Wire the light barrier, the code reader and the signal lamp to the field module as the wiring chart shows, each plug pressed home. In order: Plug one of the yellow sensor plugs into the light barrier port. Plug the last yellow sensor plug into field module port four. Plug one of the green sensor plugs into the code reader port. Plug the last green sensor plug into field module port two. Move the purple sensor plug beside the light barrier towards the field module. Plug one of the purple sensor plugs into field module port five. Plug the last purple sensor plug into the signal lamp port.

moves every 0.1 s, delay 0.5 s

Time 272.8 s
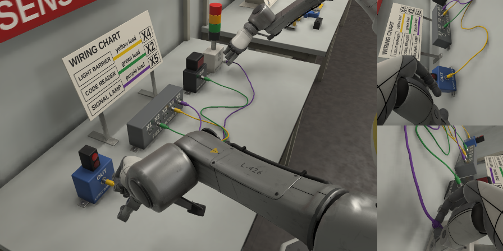C539 R540672576456586526450500413000t518540622i521565624m507549567r489547560e642582562 L464636356451587497505500400012t516469622i518429624m507453580r489456571e558568284

Rt504510496
Rt504510496
Rt504510497
Rt504509497
Rt504509496
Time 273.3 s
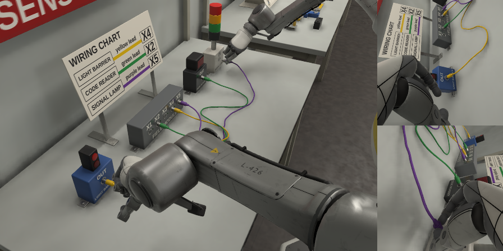C539 R540672576456586526450500413001t518540622i518565623m507548568r489547560e642582562 L464636356451587497505500400012t516469622i518429624m507453580r489456571e558568284

Rt504509496
Rt504509496
Rt504509496
R500498500501499501500t504509496
R498497501502498503500t504509496
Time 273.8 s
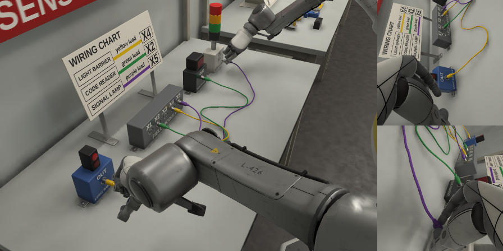C539 R540672576456586526450500413000t518540622i518565624m507548568r489547560e642582562 L464636356451587497505500400012t516469622i518429624m507453580r489456571e558568284

R497497501502498503500t504509496
R497497501501498502500t504509496
R497498501t504509496
R497499501t504509497
R497499501t504509497
R498498500t504509496
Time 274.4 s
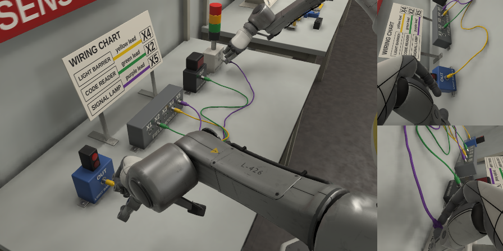C539 R539671577454584527451501413000t518540622i518565624m507548568r489547560e643582562 L464636356451587497505500400012t516469622i518429624m507453580r489456571e558568284

R498498500t504510496i502491496
Rt504512495i502489495
R498499500t504514494i502487494
Rt504516493i502485493
R498499500t504518492i503483492
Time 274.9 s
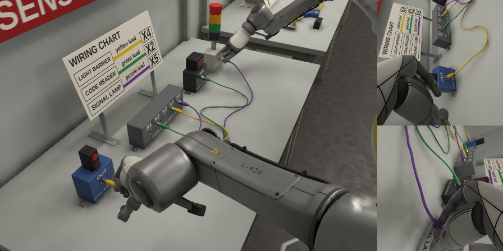C539 R537671578452583526453501412000t518540622i518565624m507548568r489547560e641583562 L464636356451587497505500400012t516469622i518429624m507453580r489456571e558568284

Rt505520491i504482490
R498499500
R498500500i503482490
Rt505520491i497482490
Rt506521490i495482489
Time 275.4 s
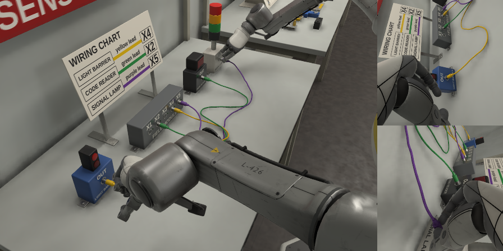C539 R537671578452584526453501412000t518540622i518565624m507548568r489547560e640583562 L464636356450587497505500400012t516469622i518429624m507453580r489456571e557568284

R499499497t506522490
Rt507522489i498483490
Rt507521490i502485492
R498499500t507522489i503486493
R498500500t507522490i503485493
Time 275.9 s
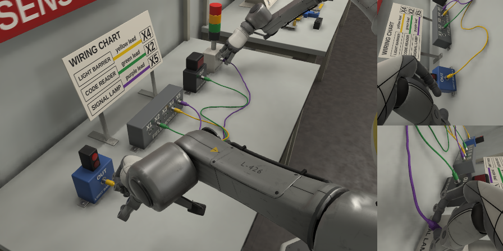C539 R536671579452583527452501412000t518540622i529562623m507548568r489547560e640584562 L464636357451587497505499400012t516469622i518429624m507453580r489456571e557568284

R497500500t507521490i502484492
R497501501t501513495i500486493
R498499501t501514494i497486492
R502498499t499497503i492503503m500499512r500496511
R503499499t499496502i496503502
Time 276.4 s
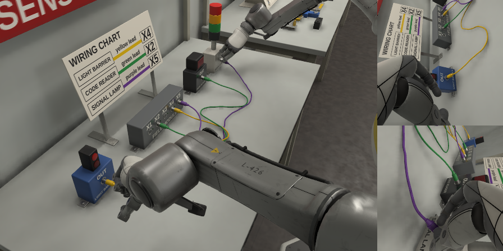C539 R536671578452584526453500412000t518541622i520562623m507548568r489547560e639584562 L464636356450587497505500400012t516469622i518429624m507453580r489456571e557568284

Rt500502500i500497499m500499509r500498508
Rt500505498i501494497m500501500r500501500
Rt500506498i501493497m500500497r500501497
Rt500506498i501493497m500500497r500500497
Rt500507497m500500497r500500497
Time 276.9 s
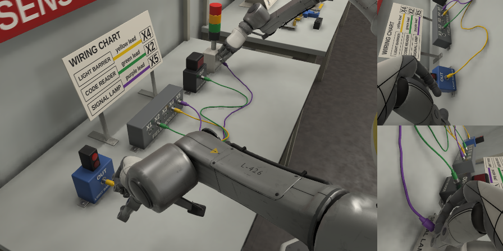C539 R534671578452584526453501412000t519548621i520558622m507548570r489546562e638584562 L464636356451587497505500400012t516469622i518429624m507453580r489456571e558568284

Rt501508497i502492496
Rt501509496i502491495m500500498r500501498
R502498498t500508497i501491496
R504497493t500502498i500497497m500500501r500500501
R507496487t498491500i499506500m500500502r500499504
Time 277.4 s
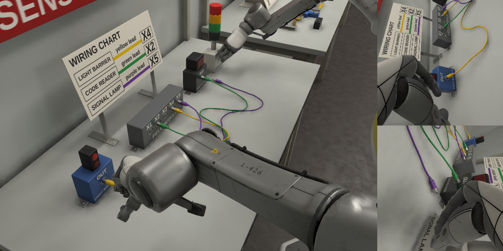C539 R535671578452583526453501412000t519547622i519559623m507547577r489544568e639584562 L464636356451587497505500400012t516469622i518429624m507453580r489456571e558568284

R507495479500501500500t497484501i498512500m499501504r500499506
R505496472m499501504
R497500468500503501500i499507501m500500502
R489503468500504501500m500500502
R486505470500503501500
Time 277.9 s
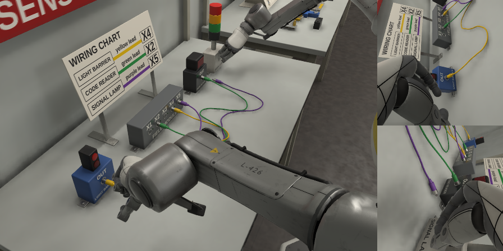C539 R536670576452583527453501412000t519546621i519559623m507547574r489544566e640583562 L464636356451587497505500400012t516469622i518429624m507453580r489456571e558568284

R486504474500503501500m500500502
R489502478501503501500
R492501481501502501500
R494500486500502501500
R496500491
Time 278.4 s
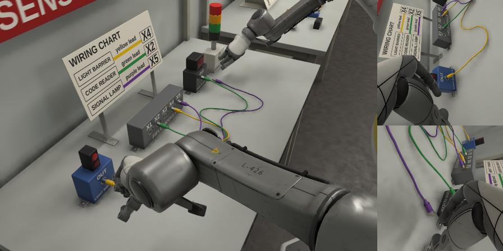C539 R534670561452583529449501414012t516531623i518570624m507548579r489544571e643582562 L464636356451587497505500400012t516469622i518429624m507453580r489456571e558568284

R498499496
hold
hold
R501500500
R501503500
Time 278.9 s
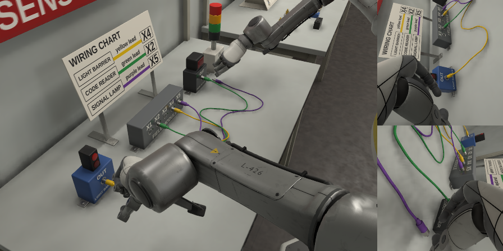C539 R529672551453582532444501417012t516531623i518570624m507547580r489544571e639584562 L464636356451587497505500400012t516469622i518429624m507453580r489456571e558568284

R501506500
R502509500
R502511499
R502512499
R501511500
R500510500
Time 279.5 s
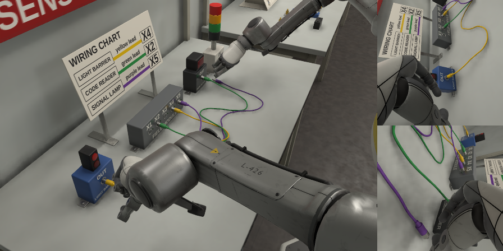C539 R528673550453582532445500417012t516531623i518570624m507547580r489544571e639585562 L464636356451587497505500400012t516469622i518429624m507453580r489456571e558568284

R500508499
R501506499
R501504500
R501502500
hold
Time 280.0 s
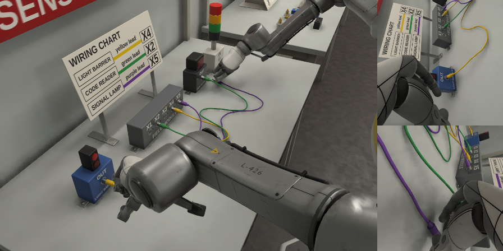C539 R528679550453582532445500417012t516531623i518570624m507547580r489544571e638591563 L464636356451587497505500400012t516469622i518429624m507453580r489456571e558568284

hold
R501501500t501504500i500497500
Rt501506500i500495500
R501501500
Rt501506500i501495500
Rt501506500i501495500
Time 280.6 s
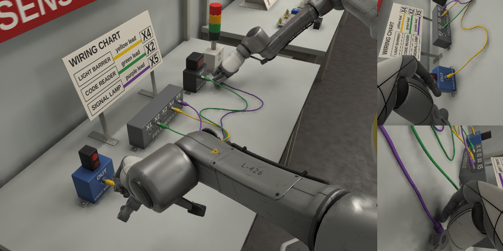C539 R528682550453582532445500417012t516531623i518570624m507547580r489544571e638594563 L464636356450587497505500400012t516469622i518429624m507453580r489456571e558568284

Rt501506500i501495500
R501502501500501500500t500504498i500496498
R501502501t501511495i502489494m500500497r500500498
Rt502518491i504482490r500500497
R501500500t502520491i504481490m500500496r500500497
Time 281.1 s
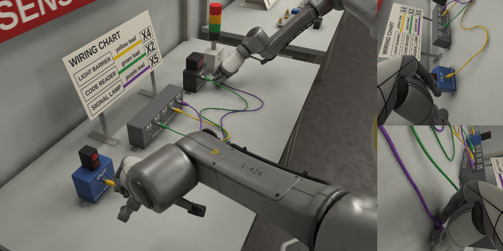C539 R528682550453582532445500417003t517537623i518567624m507547580r489544571e638594563 L464636356451587497505500400012t516469622i518429624m507453580r489456571e557568284

R502493500t502519492m500500497r500500497
R503484500t502519492i500483491m500500497r500500497
R503471501t502517493i501485492m500500497r500500497
R505463503500499500500t501511496i500490496m500500497r500500497
R517465512500498499500t501509497i500492497m500500497r500501497
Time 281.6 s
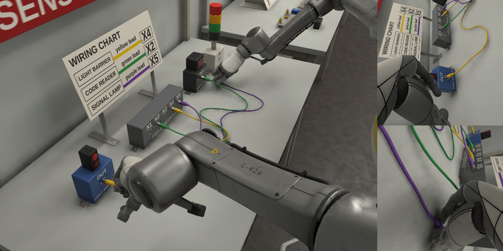C539 R528682550453582532444500417000t518540622i522564622m507547577r489544569e638594563 L464636356451587497505500400012t516469622i518429624m507453580r489456571e557568284

R529472522499498498500t501511496i500490496m500500497r500501497
R537487529498497497500t502514494i502488494m500500497r500501497
R539501534498497497500t502516493i502486493m500500497
R528512535498497497500t502518492i503484492m500501498r500501498
R514517533498497497500t502520491i503482491m500501498r499502499
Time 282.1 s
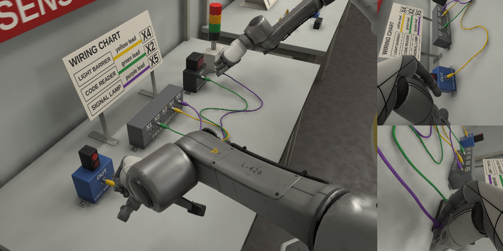C539 R530669551452582532445500417000t518540622i520564623m507548573r489544564e640584562 L464636356451587497505500400012t516469622i518429624m507453580r489456571e558568284

R497514527t503520491
R486507520t502515494i502487494
R485502511t502512495i502490495
R489500506t501510496i501492497
R495499502t501509496i501493497
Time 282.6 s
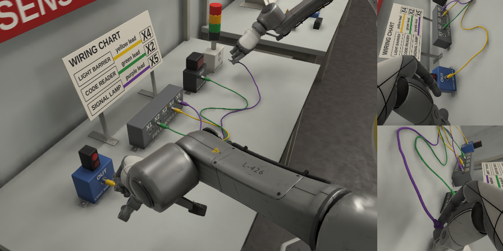C539 R546668568454585527449500414000t518540622i519564623m507548568r489545561e652577561 L465635356450587497505500400012t516469622i518429624m507453580r489456571e557568284

hold
R501499500
hold
hold
hold
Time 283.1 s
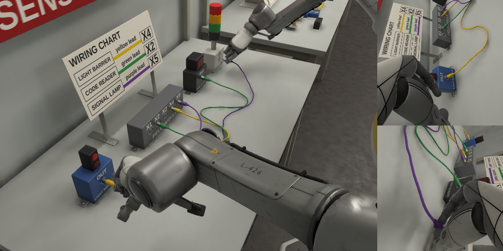C539 R540671576455586526450500413001t518540622i519565623m507549567r488547560e643582562 L464636356451587497505500400012t516469622i518429624m507453580r489456571e558568284

hold
hold
hold
hold
hold
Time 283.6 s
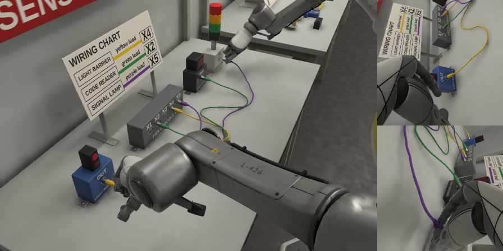C539 R540671576455586526450500413001t518540622i519565623m507549567r488547560e643582562 L464636356451587497505500400012t516469622i518429624m507453580r489456571e558568284

hold
hold
hold
hold
hold
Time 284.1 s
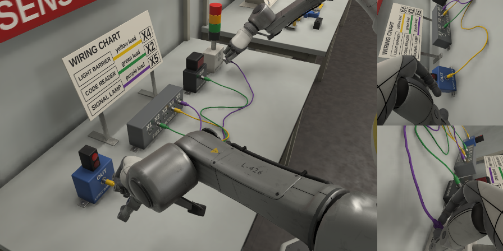C539 R540671576455586526450500413001t518540622i519565623m507549567r488547560e643582562 L464636356451587497505500400012t516469622i518429624m507453580r489456571e558568284

hold
hold
hold
hold
hold
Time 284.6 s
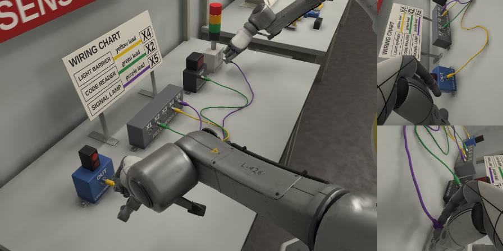C539 R540671576455586526450500413001t518540622i519565623m507549567r488547560e643582562 L464636356451587497505500400012t516469622i518429624m507453580r489456571e558568284

hold
hold
hold
hold
hold
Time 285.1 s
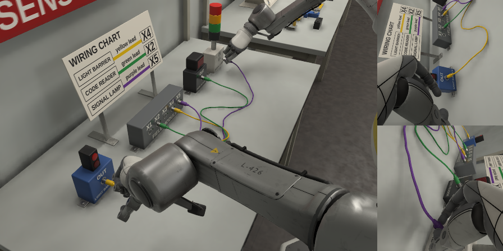C539 R540671576455586526450500413001t518540622i519565623m507549567r488547560e643582562 L464636356451587497505500400012t516469622i518429624m507453580r489456571e558568284

hold
hold
hold
hold
hold
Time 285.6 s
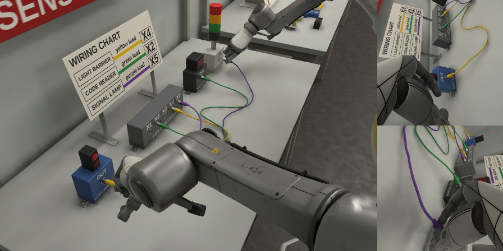C539 R540671576455586526450500413001t518540622i519565623m507549567r488547560e643582562 L464636356451587497505500400012t516469622i518429624m507453580r489456571e558568284

hold
hold
hold
hold
hold
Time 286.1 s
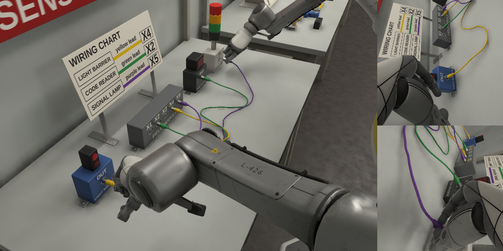C539 R540671576455586526450500413001t518540622i519565623m507549567r488547560e643582562 L464636356451587497505500400012t516469622i518429624m507453580r489456571e558568284

Rt501508497
hold
hold
hold
hold
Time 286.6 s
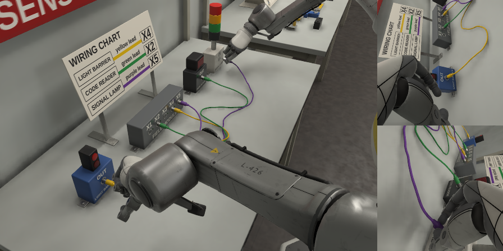C539 R540671576455586526450500413001t518540622i519565623m507549567r488547560e643582562 L464636356451587497505500400012t516469622i518429624m507453580r489456571e558568284

hold
hold
hold
hold
hold
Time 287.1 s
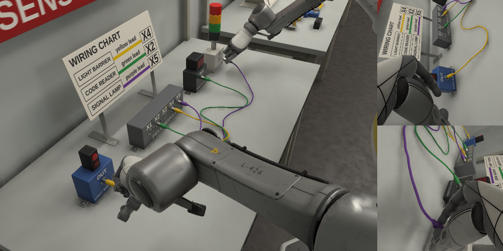C539 R540671576455586526450500413001t518540622i519565623m507549567r488547560e643582562 L464636356451587497505500400012t516469622i518429624m507453580r489456571e558568284

hold
hold
hold
hold
hold
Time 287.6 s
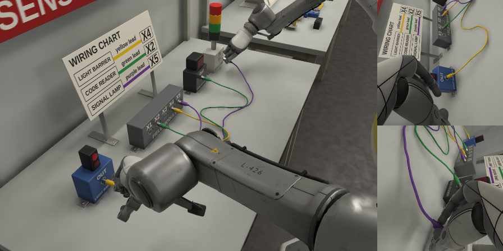C539 R540671576455586526450500413001t518540622i519565623m507549567r488547560e643582562 L464636356451587497505500400012t516469622i518429624m507453580r489456571e558568284

hold
hold
hold
hold
hold
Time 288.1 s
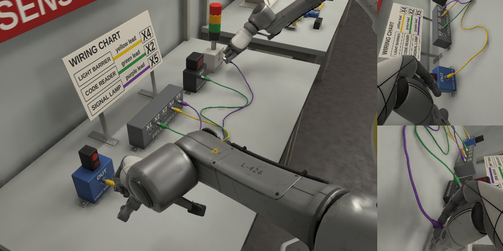C539 R540671576455586526450500413001t518540622i519565623m507549567r488547560e643582562 L464636356451587497505500400012t516469622i518429624m507453580r489456571e558568284

hold
hold
hold
hold
hold
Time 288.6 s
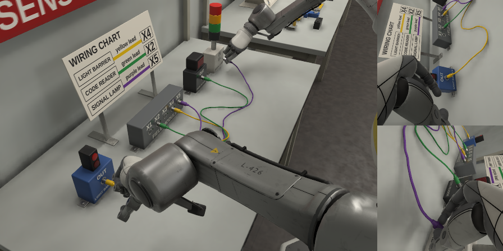C539 R540671576455586526450500413001t518540622i519565623m507549567r488547560e643582562 L464636356451587497505500400012t516469622i518429624m507453580r489456571e558568284

hold
hold
hold
hold
hold
